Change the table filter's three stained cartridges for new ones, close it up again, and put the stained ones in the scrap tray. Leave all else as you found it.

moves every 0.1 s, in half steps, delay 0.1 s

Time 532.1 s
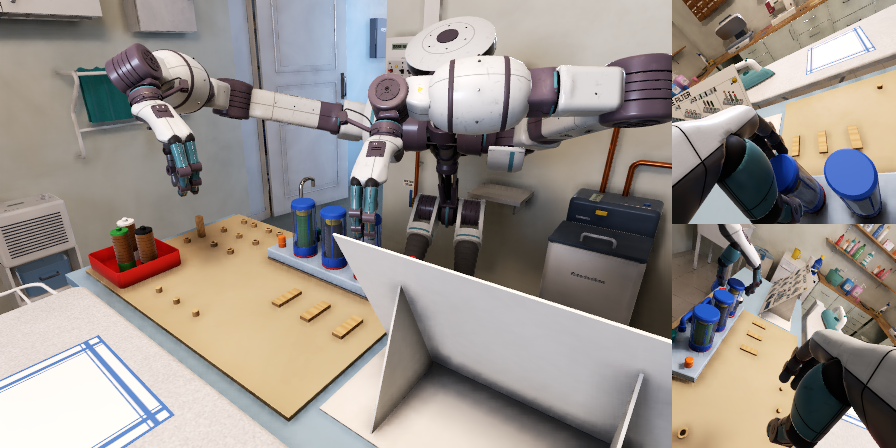C523 R419564462500600500563500422055t521521653i530596655m506595655e421535586 L515582443499600501517499598064t521484653i530400654m506400654e634522446

L498500499500408496500e400470521
L497500501500410496500e404460531
L499502502500410496500e410464534
L499500502500410496500e418466535
L498498499500410496500e424458542
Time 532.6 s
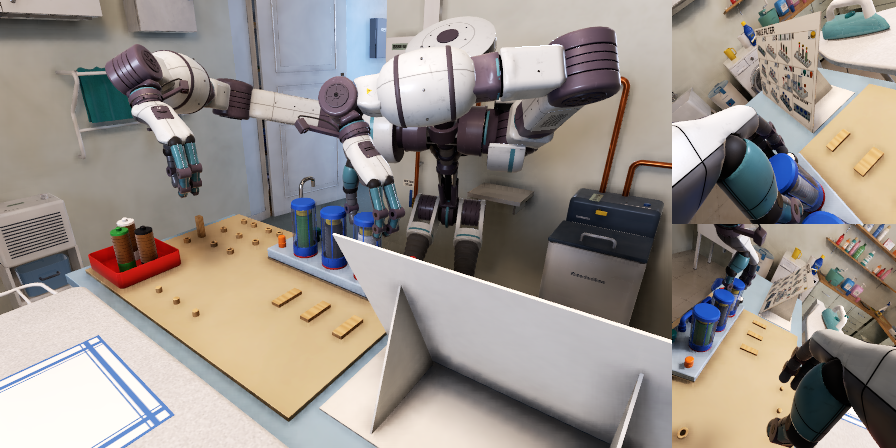C523 R419565462500600500563500422055t521521653i530596655m506595655e421535586 L515582443498600500436499577064t521484653i530400654m506400654e610512452

L500498500500424496500e439458542
L502496501501448498500e462474528
L502498501501472498500e482490512
hold
L500500500
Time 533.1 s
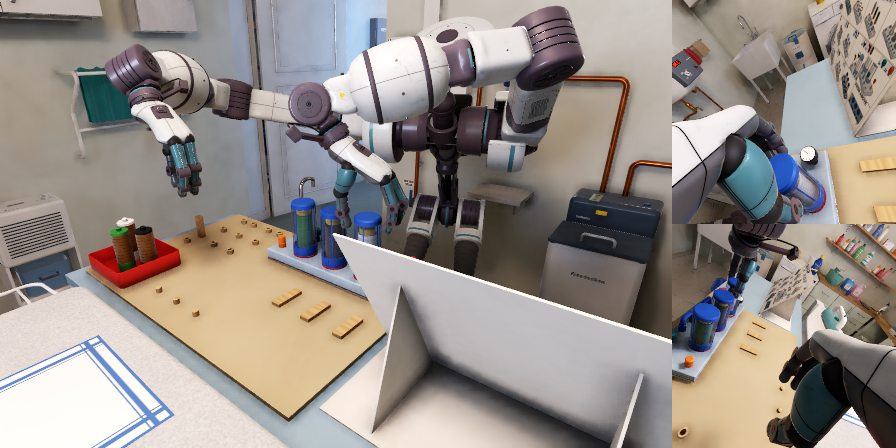C523 R419565462500600500563500422055t521521653i530596655m506595655e421535586 L515582443500600499404500529064t521484653i530400654m506400654e598504460

L500500500500500500500
Lt500496500i500504500m500503500
Lt500495500i500505500m500504500
Li500505500m500504500
Lt500496500i500505500m500504500
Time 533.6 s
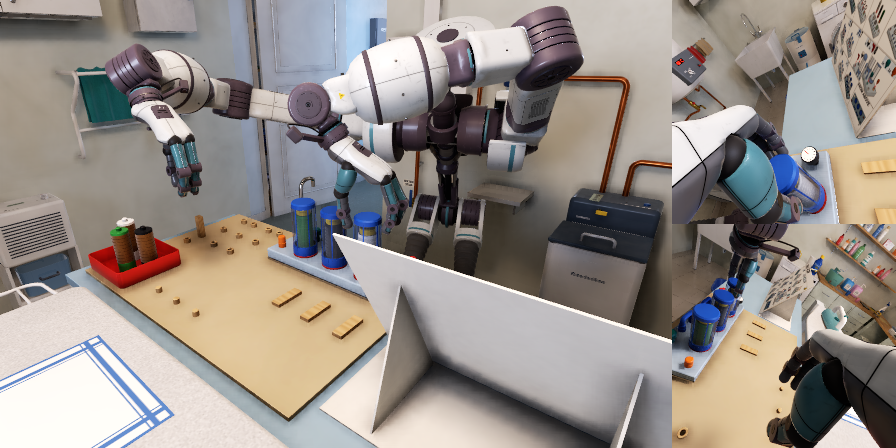C523 R419564462500600500563500422055t521521653i530596655m506595655e421535586 L515581443500600499404500528058t522481653i530403654m506403654e597504460

Lt500496500i500505500m500504500
Lt500501500i500505500m500504500
Li500499500m500504500
Lm500504501
L499500502500504500500t500493499i500504499m500501500
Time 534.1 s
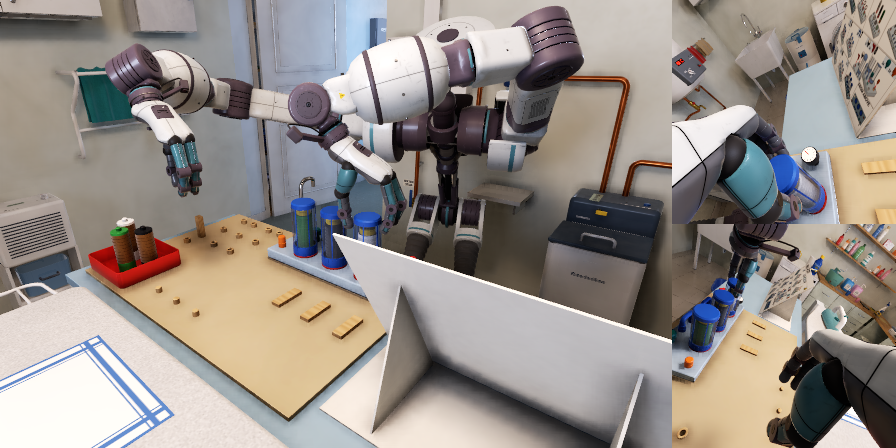C523 R419564462500600500563500422055t521521653i530596655m506595655e421535586 L515581443500600499404500528053t521481653i530407655m506409654e598504460

L500500500500512500500t501482498i500512498m500503499
L498502499500522500500t502473495i499518496m500507497
L499502497500530500500t502472494i499519496m500508497
L501502498500538500500i499520496m501510497
L501502498500546500500t502473494i500520496e529488497
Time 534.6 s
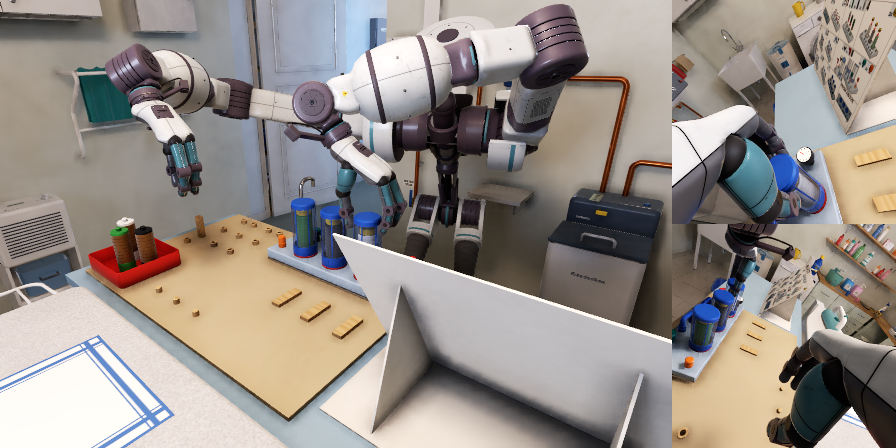C523 R419564462500600500563500422055t521521653i530596655m506595655e421535586 L515582443500600500411500546048t522477653i529408654m505409654e599504460

L500502500500552500500m501509498e536486498
L500502500500558500500e544488495
L500502500500560500500e551492491
L501502498499560502500e554496490
L501500498501562503500e559500488
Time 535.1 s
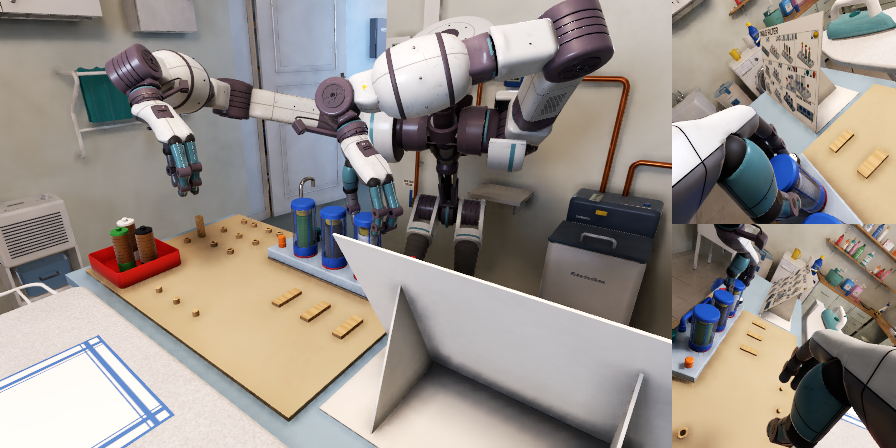C523 R419564462500600500563500422055t521521653i530596655m506595655e421535586 L515582443500600500446501584048t521477653i530409654m506410654e609501458

L500500500502562501500e566526473
L501502498500560500500e569544466
L501502498499560502500e570558462
L500500500501560503500e571560465
L501502498501560503500e570546478
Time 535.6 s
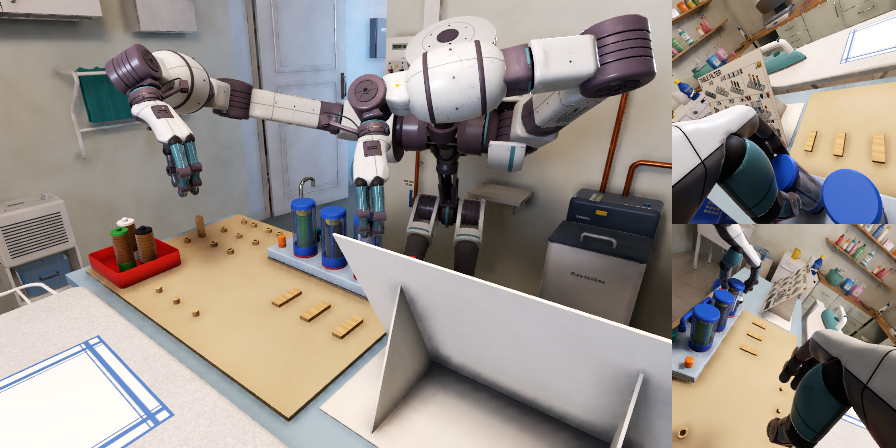C523 R419564462500600500563499422055t521521653i530596655m506595655e421535586 L515582443501600499502501600048t521477653i530409654m506410654e626508452

L501502498501562503500e568534488
L500500500502562501500e566532489
L501502498502560501500e563532490
L501500498501560503500e558534492
L501500498501560503500e553538492
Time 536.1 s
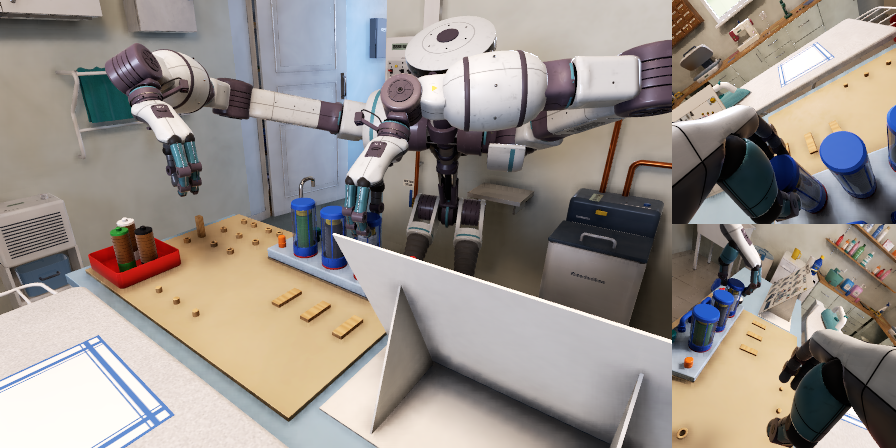C523 R419564462500600500563500422055t521521653i530596655m506595655e421535586 L515582443501600499556500583048t522477653i530409654m506410654e643518447

L501502498502562501500e546540493
L501500498502562501500e540540493
L501500498504560502500e527542492
L501502498504558502500e521540491
L501500498504554502500e510540491
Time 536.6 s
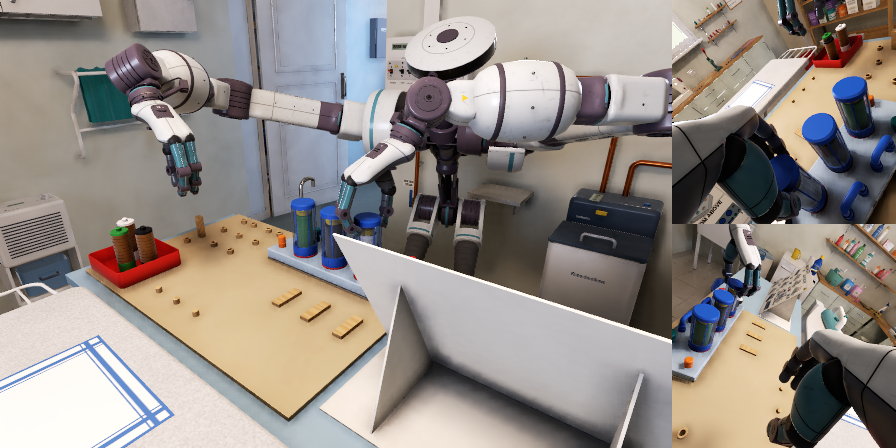C523 R419564462500600500563500422055t521521653i530596655m506595655e421535586 L515582443500600499592500538048t522477653i530409654m506410654e654528445

L501500498502548501500e501536492
L501502498502540501500e497532492
L501502498503532499500
L501502498503524499500
L501502498502514501500
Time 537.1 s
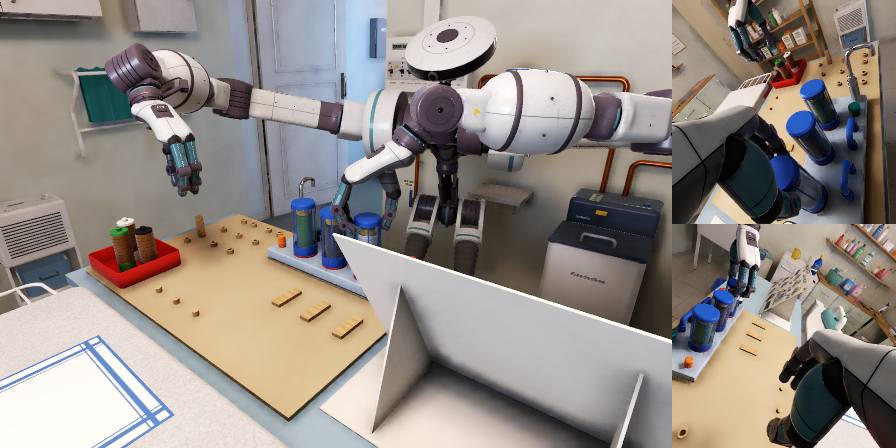C523 R419564462500600500563500422055t521521653i530596655m506595655e421535586 L515582443500600499600500500048t522477653i530409654m506410654e655536443

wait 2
Lt500480496i500514497m500505498
Lt500494499i500504499m500502499
Lt500501500i500499500m500499500
hold
Lt500501500
Li499500500m500499500
Lt500503500i500497500m500497500
Lt499507500i500493500m500491500
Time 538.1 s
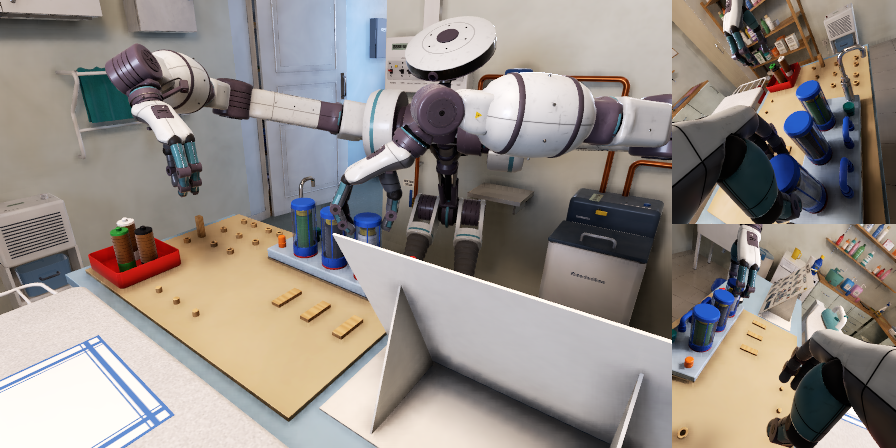C523 R419564462500600500563500422055t521521653i530596655m506595655e421535586 L515582443499600500600501496052t523479653i530406655m506408654e654538443

Lt499506500i500493500m500493500
Lt499502500i500496500
L497498501500496500500i499500500
L497500501501486498500
L499500502501470498500i500501500
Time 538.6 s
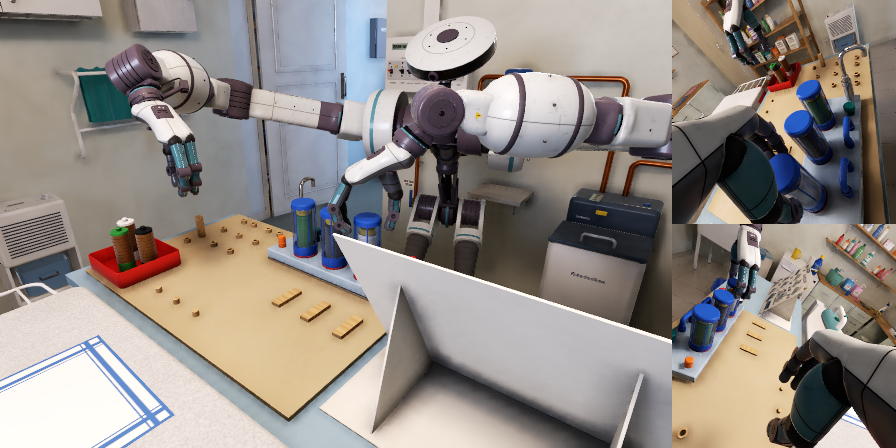C523 R419564462500600500563500422055t521521653i530596655m506595655e421535586 L515582443499600500600501497064t522485653i530400655m506400654e654538443

L502500501500454500500e511458511
L502498501497440501500
L502500501498432499500e491474505
L499502502500428500500e474512494
L498502499498420499500e458510491
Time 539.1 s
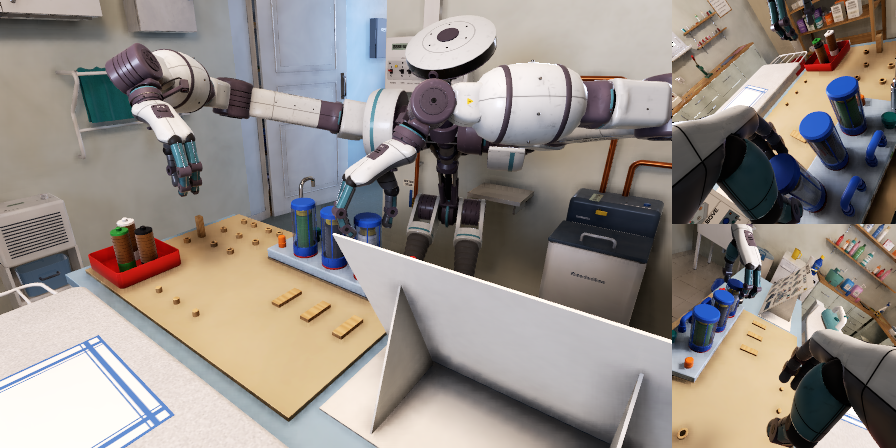C523 R419564462500600500563500422055t521521653i530596655m506595655e421535586 L516582443500600501591500542064t522484653i530400655m506400654e654530445

L499500497498414499500e440478498
L499498502498410499500e427458504
L499498502497408497500e413456507
L497498501497410497500e404456512
L498500499499410497500e401450519
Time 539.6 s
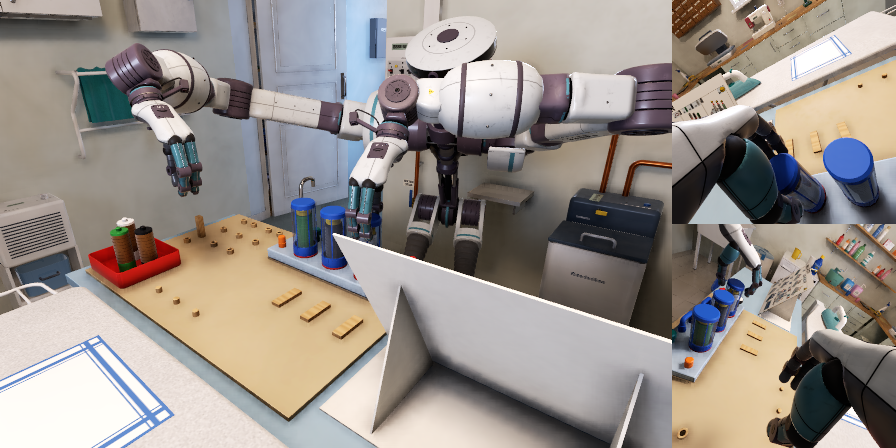C523 R419564462500600500563500422055t521521653i530596655m506595655e421535586 L516582443499600501532499595064t522484653i530400655m506400654e639525445

L498500499499410497500e400460521
L498498504500410496500e400454527
L500500504500408496500e402446537
L497496501498408495500e409450540
L499502502500410496500e416464539
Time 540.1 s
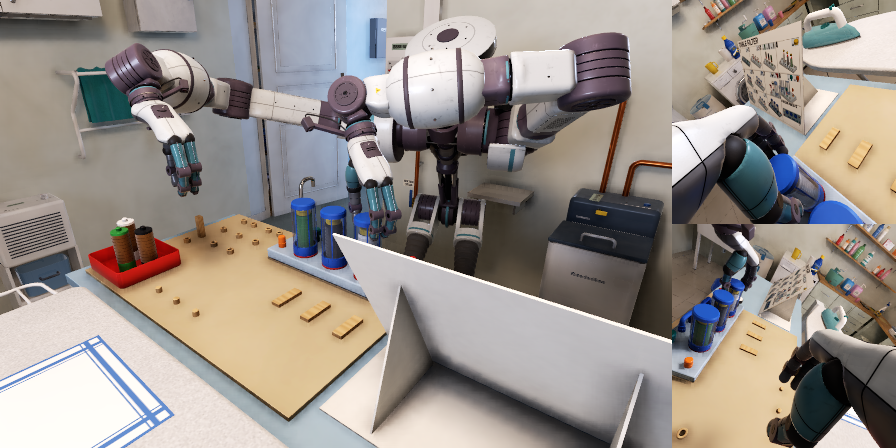C523 R419564462500600500563500422055t521521653i530596655m506595655e421535586 L515582443498600500449499586064t522484653i530400655m506400654e615513451

L498500499502412496500e426460541
L501498498502428496500e443470532
L500496500501450498500e465490516
L500500500501474498500e482502506
hold
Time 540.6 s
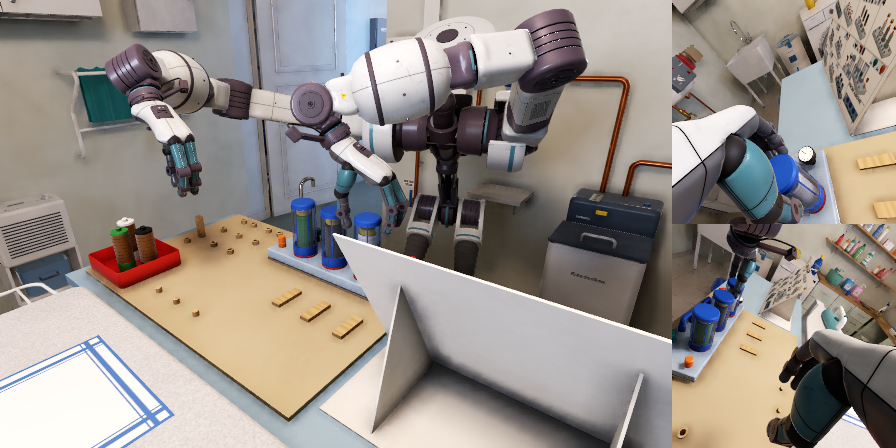C523 R419564462500600500563500422055t521521653i530596655m506595655e421535586 L515582443499600499405500532064t522484653i530400655m506400654e599506459

hold
L501500503500500500500t500499500i500501500
Lt500496500i500504500m500504500
L500500500t500495500i500505500m500505500
Lt500495500i500505500
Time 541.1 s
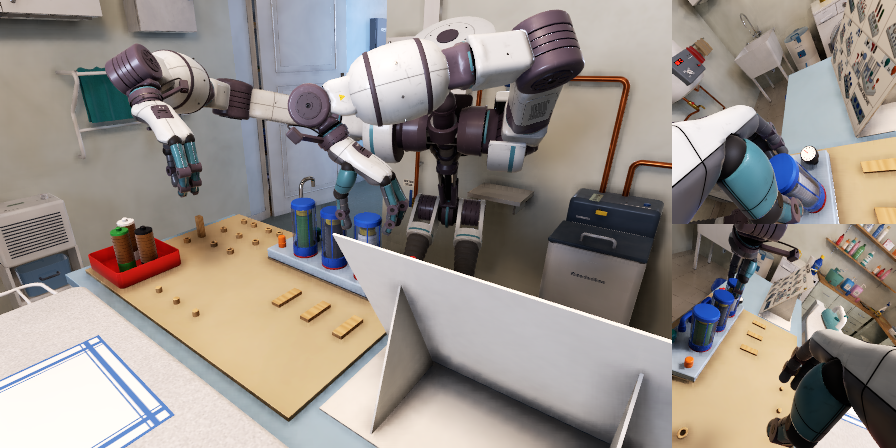C523 R419564462500600500563500422055t521521653i530596655m506595655e421535586 L515582443500600499404500528062t522483653i530402655m506401654e598506459

Lt500496500i500505500m500505500
Lt500496500i500505500m500505500
Li499500500
L499500502500504500500t500499500i500502500m500499500
L499502502500512500500t500488498i500508498m500503499
